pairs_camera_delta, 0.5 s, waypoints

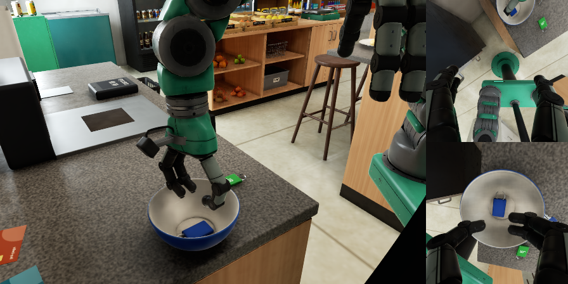R -26 93 494, 6 92 38, -68 -24 69, 34, tips 0 -27 130, 12 25 130, -12 25 131. L 154 -82 307, 1 88 48, 11 -48 87, 126, tips 0 75 145, 12 -74 147, -12 -74 147. Camera 397, -1 -88 -48

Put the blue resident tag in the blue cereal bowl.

R: position x=+0 y=-51 z=-13 rotation rx=+0.0 ry=+0.0 rz=-0.1 grip=+36 thumb thumb_x=+0 thumb_y=-21 thumb_z=+15 index index_x=+0 index_y=+20 index_z=+15 middle middle_x=+0 middle_y=+20 middle_z=+15 | L: position x=+0 y=+0 z=+0 rotation rx=+0.0 ry=+0.0 rz=-0.1
